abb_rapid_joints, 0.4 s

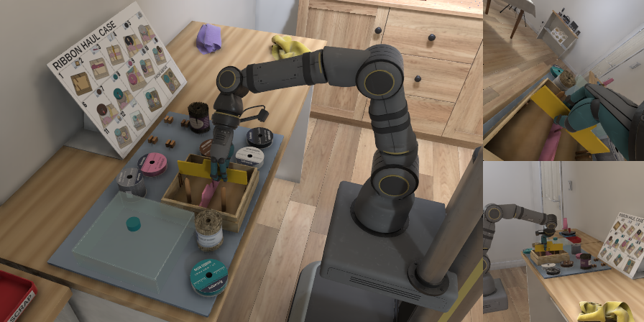R joints -1 13 3 97 44 73 -99, 438 144 82, -3 9 -100, 3 100 9, 0, tips 11 33 104, 20 43 105, 4 44 105. Torso joints 385. Base. Camera 180 770 749, 24 -70 -67, -95 -32 0
MoveAbsJ [-0.6,12.6,2.8,97.5,43.7,73.1,-99.0], vmax, fine, tool0;
g_MoveTo 0.0;
Set_thumb [11.5,32.7,103.8];
Set_index [19.6,42.6,105.4];
Set_middle [3.7,43.9,104.7];
Set_torso [385.5];
Set_base [0.0,0.0,0.0];

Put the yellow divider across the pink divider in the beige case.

MoveAbsJ [-0.6,13.2,2.9,98.1,43.8,72.0,-100.0], vmax, fine, tool0;
Set_thumb [16.6,61.9,88.2];
Set_index [15.4,26.4,97.2];
Set_middle [4.3,30.8,97.2];
Set_base [0.0,-0.2,0.0];
